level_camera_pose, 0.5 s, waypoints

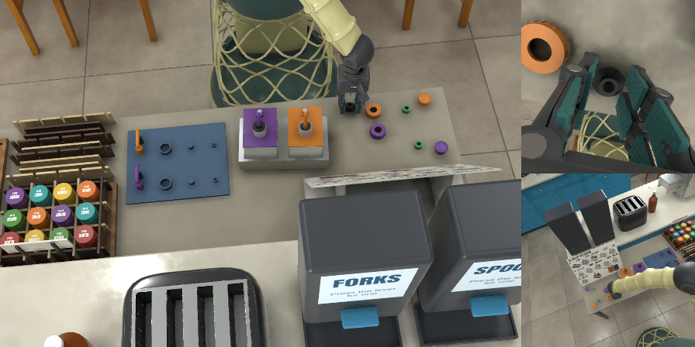R 173 1458 958, 0 100 -1, -100 0 1, 30. Camera 2289, -5 89 45, 100 5 0
R543865490500600499400500501030

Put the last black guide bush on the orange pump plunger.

R543865490500600499400500501007
